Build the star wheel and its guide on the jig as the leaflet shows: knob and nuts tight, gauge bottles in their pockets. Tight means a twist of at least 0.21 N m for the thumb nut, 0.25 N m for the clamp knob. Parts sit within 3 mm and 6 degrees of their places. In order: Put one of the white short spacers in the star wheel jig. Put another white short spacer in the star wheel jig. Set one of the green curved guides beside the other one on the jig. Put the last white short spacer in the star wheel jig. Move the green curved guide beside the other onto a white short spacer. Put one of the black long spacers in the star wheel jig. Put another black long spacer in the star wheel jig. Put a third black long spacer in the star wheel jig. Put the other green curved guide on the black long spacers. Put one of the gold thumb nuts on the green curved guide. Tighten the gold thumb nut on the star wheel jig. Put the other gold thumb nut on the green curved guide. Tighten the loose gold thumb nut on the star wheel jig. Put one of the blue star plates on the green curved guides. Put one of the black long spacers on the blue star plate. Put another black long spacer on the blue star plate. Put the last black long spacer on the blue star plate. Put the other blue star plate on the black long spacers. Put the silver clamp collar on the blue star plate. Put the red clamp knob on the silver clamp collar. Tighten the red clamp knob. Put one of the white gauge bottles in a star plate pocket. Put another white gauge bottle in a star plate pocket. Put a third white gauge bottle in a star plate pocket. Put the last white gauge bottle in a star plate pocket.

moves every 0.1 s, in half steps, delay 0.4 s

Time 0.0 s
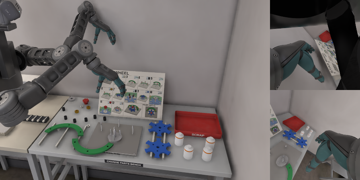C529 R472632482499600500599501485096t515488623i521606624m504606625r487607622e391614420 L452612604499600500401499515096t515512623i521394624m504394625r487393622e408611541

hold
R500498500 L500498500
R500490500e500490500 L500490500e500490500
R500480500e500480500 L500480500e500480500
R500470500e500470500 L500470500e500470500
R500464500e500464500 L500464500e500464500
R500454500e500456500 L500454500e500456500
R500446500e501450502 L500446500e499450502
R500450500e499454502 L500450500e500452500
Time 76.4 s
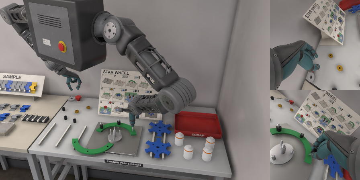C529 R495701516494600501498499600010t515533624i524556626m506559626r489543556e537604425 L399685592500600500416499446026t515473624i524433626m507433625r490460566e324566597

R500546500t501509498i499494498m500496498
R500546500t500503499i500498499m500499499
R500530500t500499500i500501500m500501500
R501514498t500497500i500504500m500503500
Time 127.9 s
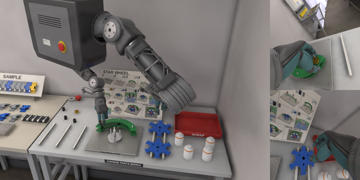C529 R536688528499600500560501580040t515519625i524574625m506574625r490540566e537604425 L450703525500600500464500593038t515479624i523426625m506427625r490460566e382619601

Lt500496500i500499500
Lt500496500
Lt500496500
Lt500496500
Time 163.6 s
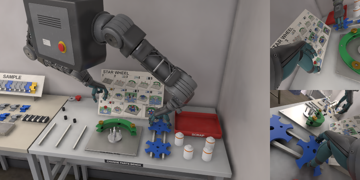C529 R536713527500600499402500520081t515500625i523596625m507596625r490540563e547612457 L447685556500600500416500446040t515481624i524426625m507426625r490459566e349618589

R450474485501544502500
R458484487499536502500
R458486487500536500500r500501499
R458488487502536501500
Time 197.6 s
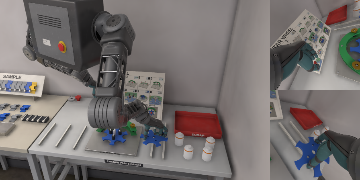C529 R523700489500600499596500530083t515497625i523595627m507593625r490540559e480607404 L447685556500600500416500446026t515473624i523433626m507433626r490460566e348618588

R420492530500430500500m499490500r500501499
R420498530501430502500
R421502528501430502500
R421504528499430502500
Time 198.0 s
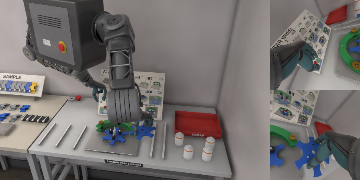C529 R507693494500600500568500573083t515497625i523596627m507594625r490542557e494597399 L447685556500600500416500446026t515473624i523433626m507433626r490460566e348618588

R422506529499432502500
R430508525499438502500
R442510520500446500500
R458510515500460500500
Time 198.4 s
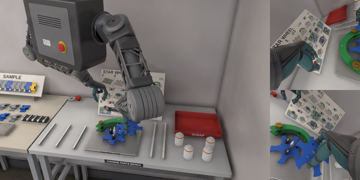C529 R489692500500600500523500597083t515498626i523596627m507594625r490543556e510598403 L447685556500600501416500446026t515473624i523433626m507433626r490460566e348618588

R471510512499474502500
R486508506
hold
hold
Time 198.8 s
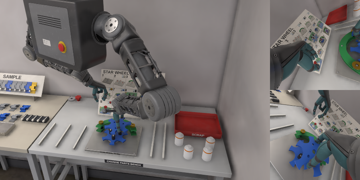C529 R473694505500600500474500596083t515498626i523596627m507594625r490543556e524605415 L447685556500600501416500446026t515473624i523433626m507433626r490460566e348618588

R501498502502500501500
hold
R500500500
R500502500499500502500
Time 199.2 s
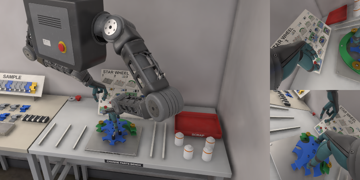C529 R470695506499600500466500594083t515498626i523596627m507594625r490543556e525607417 L447685556500600500416500446026t515473624i523433626m507433626r490460566e348618588

R499508502496498505500
R501514502495496509500
R501518502496498507500
R501520498
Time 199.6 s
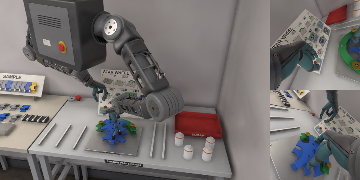C529 R470695507499600500466499594083t515498626i523596627m507594625r490543556e525607417 L447685556500600500416500446026t515473624i523433626m507433626r490460566e348618588

R498518499499500502500
R500518500
hold
hold
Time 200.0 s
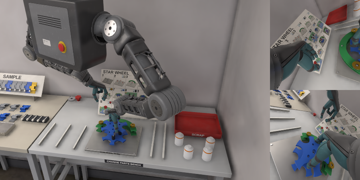C529 R471698507495600498465500594083t515498626i523596627m507594625r490543556e527608419 L447685556500600501416500446026t515473624i523433626m507433626r490460566e348618588

R500500500t500518502i502494501m498488500
hold
hold
R500502500
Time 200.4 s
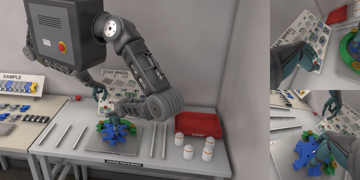C529 R470701507494600498465500594083t515498626i523596627m507594625r490543556e527609420 L447685556500600500416500446026t515473624i523433626m507433626r490460566e348618588

R501504498502500499500t500521502i501497501m499491500
R501506498
R501510498
R501512502
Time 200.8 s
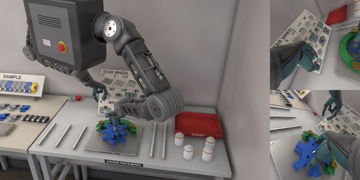C529 R470701507494600498465500594083t515496625i523595627m506593626r490543556e527609420 L447685556500600500416500446026t515473624i523433626m507433626r490460566e348618588

R499512502t500518502i501494501m499488499
R500510500
R500510500
R500512500
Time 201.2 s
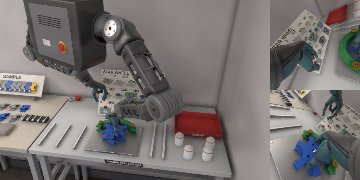C529 R470703506494600499465499594083t515497626i523596627m506594626r490543556e526610420 L447685556500600500416500446026t515473624i523433626m507433626r490460566e348618588

R501510498
hold
hold
Rt500515502i501497501m499493500
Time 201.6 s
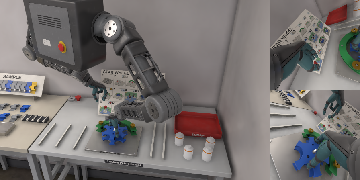C529 R470705507494600499465499594083t515496625i523595627m506593626r490543556e525611420 L447685556500600500416500446026t515473624i523433626m507433626r490460566e348618588

Rt500505501i500499500m500497500
R501502498t500499500i500501500m500501500
Rt500497500i500501500m500502500
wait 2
R500500500t500501500
hold
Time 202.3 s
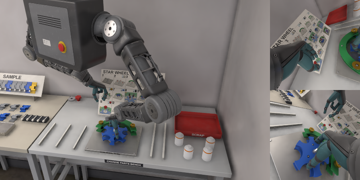C529 R470707507494600499465499594086t515494625i523596627m507595626r490543556e524611420 L447685556500600500416500446026t515473624i523433626m507433626r490460566e348618588

hold
R506478502500504500500m499500500 L485504514500488500500t500512500i500489500m500488500
R515456505498510499500 L468508530499474498500t500519500i500481500m500481500
R543448515499520498500 L448512547499462498500e465472500
R575450527501530498500t500498500i500501500m500507500r500498504 L436516560501452498500e463468499
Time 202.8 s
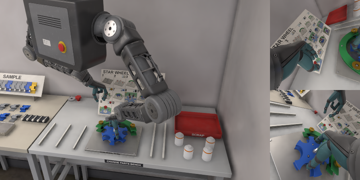C529 R470707507494600499465499594087t515494625i523597627m507596626r490543556e524611420 L447685556500600500416500446026t515473624i523433626m507433626r490460566e348618588

R602454535501538498500t500497500i501504499r500499505 L426520574501442496500e459466498
R616458537499542496500i501505498r500499505 L416524577499436496500e459466496
R619462542499544496500t500499500r500499506e525478501 L413524582499434496500e465466498
R617466541499542496500t500499500i500503499r500499505 L413524582501432496500e471468500
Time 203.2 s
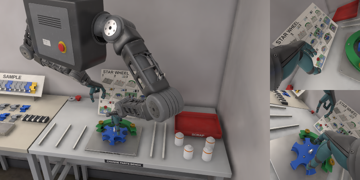C529 R475700508495600498472500596087t515494625i523597627m506597626r490543556e526608418 L441687562501600500426500433058t515489624i523416626m507417626r490460566e344615587

R610472537501538496500 L415526581501432496500e479472502
R593478532501532496500t500499500i500505499r500500502 L413528581501432496500
R572484524499526498500 L413528581499432496500
R551490517499518498500 L415530581499434496500
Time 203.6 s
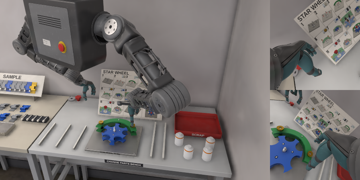C529 R498691515497600499501501600094t515492624i524599626m506603626r490541562e531601417 L424691578504600500463502407064t515493624i523414626m507414626r490460566e335608587

R527496508501510498500 L416532579501434498500
L419534574501436498500
R500500500 L428534566501442498500e502496507
L442532556501452498500
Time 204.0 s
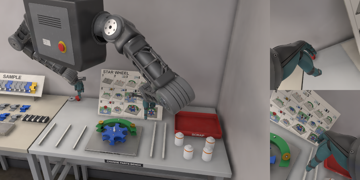C529 R518686522498600499525501597096t515490624i524602625m506603626r490540566e534600418 L406697596506600503512502401064t515493624i523414626m507414626r490460566e331602588

L461532539501464498500
L478530518499476498500
L491520508
hold
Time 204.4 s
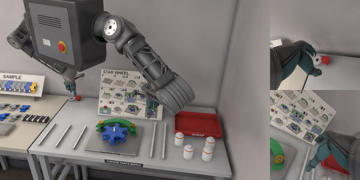C529 R522685523499600499530501596096t515490624i524603625m506603626r490540566e534600419 L389704612507600506555501417064t515493624i523414626m507414626r490460566e330600589

hold
hold
L500524500501500502500
L499546502t500494500i500503499m500505499
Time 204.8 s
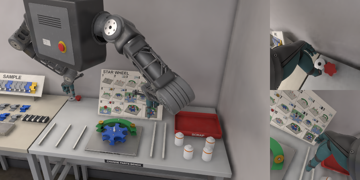C529 R522685523499600499530501596096t515490624i524603625m506603626r490540566e534600419 L383710618507599507570500429064t515493624i523414626m507414626r490460566e331602588

L502546501
L499530502t500494500i500504500m500505500
L499514502t500495500i500505500m500504500
Li500505500m500504500
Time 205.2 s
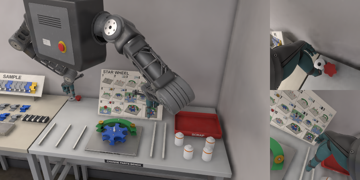C529 R522685524499600500530501596096t515490624i524603625m506603626r490540566e534600419 L383711618507600507570501429064t515493624i523414626m507414626r490460566e332603587

Lt500496500i500505500m500505500
Lt500501500i500505500m499500500
Li500505500m500499500
Lt501492499i500502500m500503499r500500499
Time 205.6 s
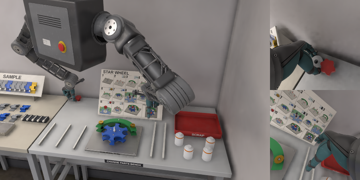C529 R522685523499600499529501596096t515490624i524603625m506603626r490540566e534600419 L383719618506600507570501429051t515486624i523419625m507421625r490460566e335608585

Lt502482497i500504499m500508498r500500497
L498494501t502476496i499508499m500511498
L496486501t501479496i499510498r500500497
L492474498t501479496i499512498m500512497r500500497
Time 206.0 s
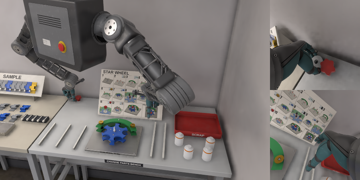C529 R522685523499600499529501596096t515490624i524603625m506603626r490540566e534600419 L383719618506600507570501429048t515486624i524424625m506423625r490460566e335608585

L493466494
L495456490r500500497
L498450487500502500500
L503448484500508500500r500499497
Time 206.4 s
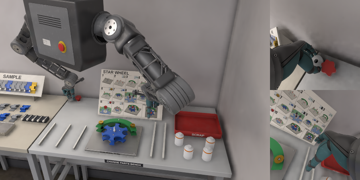C529 R522685523499600499529501596096t515490624i524603625m506603626r490540566e534600419 L383717618506600508570501429044t515482624i524423625m507424625r490460562e334607586

L513448479500518500500
L535450460500532500500
L557454436500542500500r500499498e496486507
L572464413498550499500
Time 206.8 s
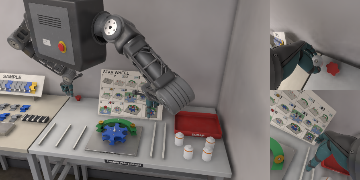C529 R522685523499600500529501596096t515490624i524603625m506603626r490540566e534600419 L382707616506600508569501428044t515483624i524424625m507424625r490460559e330601588

L580470407500556500500
L582478399500556500500
L587482399500556500500
L586486401499556498500
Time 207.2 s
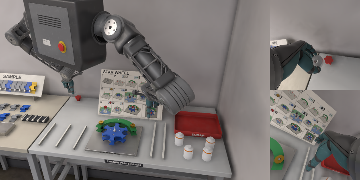C529 R522685523499600499529501596096t515490624i524603625m506603626r490540566e534600419 L393696603508600505545501411044t515483624i524424625m507424625r490458556e328596589

L586490401499558498500e525548480
L585492398500558500500e533552481
L587494399500556500500e538554478
L587496399499556498500e540552477
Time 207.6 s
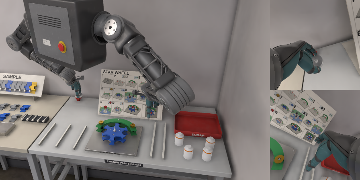C529 R522685523499600499529501596096t515490624i524603625m506603626r490540566e534600419 L408692584509600502510501400044t515483624i524424625m507424625r490458556e329602585

L586498401499556498500e546552480
L586498401498556499500e554552481
L587498399498556499500e561550483
L587498399498558499500e567548485
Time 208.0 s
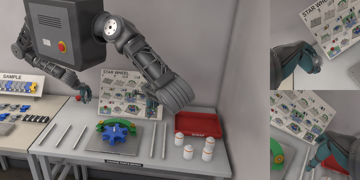C529 R522685523499600499530501596096t515490624i524603625m506603626r490540566e534600419 L426691562509600498468501405044t515483624i524424625m507424625r490458556e336613580

L586500401500558500500e575546485
L586502401500556500500e584542485
L584504400498554499500e588536487
L577506410498550499500e585530488
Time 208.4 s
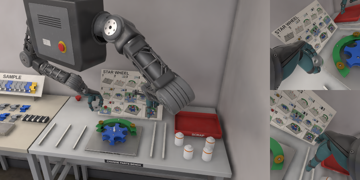C529 R522685523499600499530501596096t515490624i524603625m506603626r490540566e534600419 L444691540507600493433500426044t515483624i524424625m507424625r490458556e347625576

L565508423498544499500e578522490
L546514445498532499500
L529518467498522499500
L513512485
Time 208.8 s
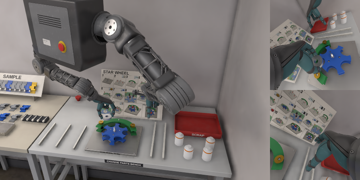C529 R522685523499600499530501596096t515490624i524603625m506603626r490540566e534600419 L462691519504600491409500459044t515483624i524424625m507424625r490458556e365634572

Lt503478496r500499500
L500500500
hold
L500502500500500500500
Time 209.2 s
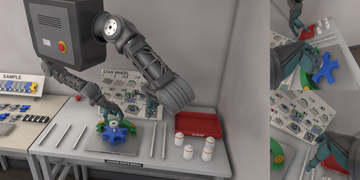C529 R522685523499600499530501596096t515490624i524603625m506603626r490540566e534600419 L471694508503599490402501480044t515483624i524424625m507424625r490458556e378637570

L500508500
L501514498502500499500
L501518498
L501522498
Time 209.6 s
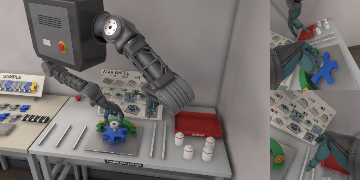C529 R522685523499600499529501596096t515490624i524603625m506603626r490540566e534600419 L471694508503599490402500480044t516483624i524424625m507424625r490457556e378637570

L502522501
L502518501t501478495i498512498m499511497
L500510500
hold
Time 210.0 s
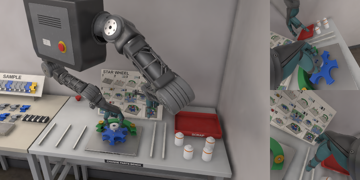C529 R522685523499600499529501596096t515490624i524603625m506603626r490540566e534600419 L471698508503600491402501480044t516483624i524424625m507424625r490457556e378638569

hold
hold
hold
L500500500502500501500
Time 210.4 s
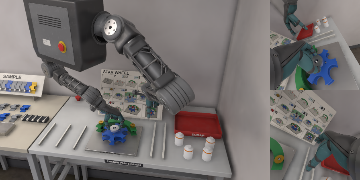C529 R522685523499600499529501596096t515490624i524603625m506603626r490540566e534600419 L471701508503600491402501480044t516483624i523423625m506424625r490457556e379638568

L500504500t500478495
L501508498
L500510500
L500510500
L500510500
hold
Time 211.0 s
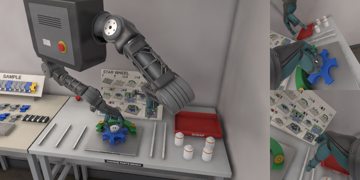C529 R522685523499600499529501596096t515490624i524603625m506603626r490540566e534600419 L471701508503600492402501480044t515483624i523423625m506424625r490457556e379638568

hold
hold
Lt500486498i499508499m500507499
L500500500t500497500i500502500m500502500
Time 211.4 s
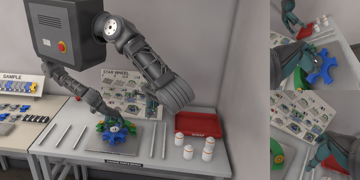C529 R522685523499600499529501596096t515490624i524603625m506603626r490540566e534600419 L471703508503600492402501480044t515483624i523424625m506424625r490457556e379638567

Lt500502500i500498500m500499500
Lt500503500i500496500m500497500
Lt500506500i500493500m500493500r500500501
Lt501507500m500492500r500502505
Lt501504500m500495500r500501505
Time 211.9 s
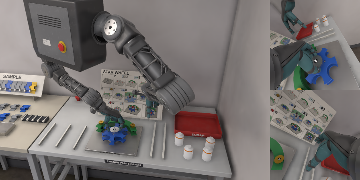C529 R522685523499600499529501596096t515490624i524603625m506603626r490540566e534600419 L471703508503600492402501480045t514484624i523423625m506424625r490457556e379638567

Lr500501505
Lr500501505
Lr500501505
Lr500501503
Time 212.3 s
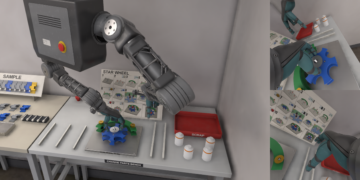C529 R522685523499600499529501596096t515490624i524603625m506603626r490540566e534600419 L471703508503600492402501480058t515490625i523417625m506417625r490458557e379638567

hold
hold
L500488500e506498508
L500474500
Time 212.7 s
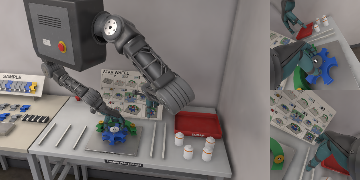C529 R522685523499600499529501596096t515490624i524603625m506603626r490540566e534600419 L471703508503600492402501480061t515491624i523416625m506415625r490459565e379638567

L501466502
L500466500
L500476500
hold
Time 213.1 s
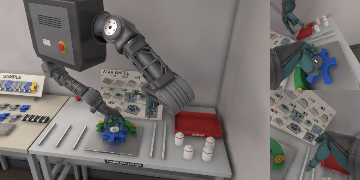C529 R522685523499600499529501596096t515490624i524603625m506603626r490540566e534600419 L471702507503600492402501480061t515491624i523416625m506415625r490460566e379638568

hold
hold
Li500499500m500501500
Lt499505501i498493501m500512496
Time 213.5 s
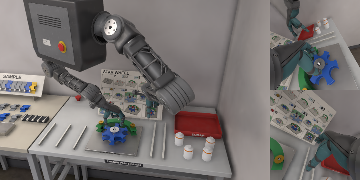C529 R522685523499600499529501596096t515490624i524603625m506603626r490540566e534600419 L471696508503600492402501480061t515491624i523416625m506415625r490460566e379638569

Lt499512500i495486500m499533479
Lt500518499i494484499m500537461
Lt501516498i494487498m501524458
Lm501508473
hold
Lm500501496
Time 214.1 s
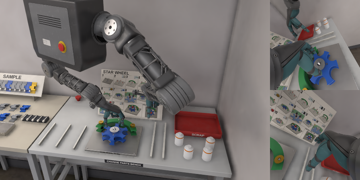C529 R522685523499600499529501596096t515490624i524603625m506603626r490540566e534600419 L471696508503600492402501480062t514500625i520405626m505441611r490460566e379638569

Lm500500498
R508500494 L493500510501500502500t500488501i500512501
R524500482 L479500529503498503500t500484501
R545500468 L463502554506498502500t500486501i500512500
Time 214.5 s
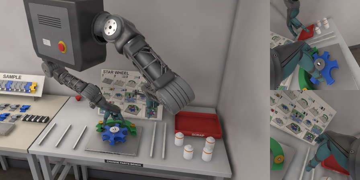C529 R522685523499600499529501596096t515490624i524603625m506603626r490540566e534600419 L471696508503600492402501480071t515512623i515396624m506456576r490460566e379638569

R561500456 L447504574508496502500t500488500i500511500e448474549
R575500445 L435504591510494503500t500495500i500504500e439464559
R586500436 L430504602511494503500t500488500i500511500m500500498r500500498e430454558
R580500441e545406516 L431506598509494505500t500498500i500502500m500501500r500500501e433448551
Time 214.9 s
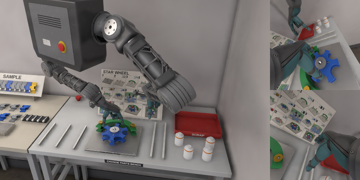C529 R524685522499600499530501596096t515490624i524603625m506603626r490540566e535598418 L469696510502600493402500480056t516502624i515407626m506456574r490460566e377637570

R561500456e529436515 L439506584509496505500t500490499i500510499m500500499r500500499e442452541
R545502468e497476491 L446504576510496503500t500501500i500498500m500500501r500500501e450456533
R538502470e469506466 L443504579510496503500e448450533
R536500471e456518458 L432506594509494505500e442438535
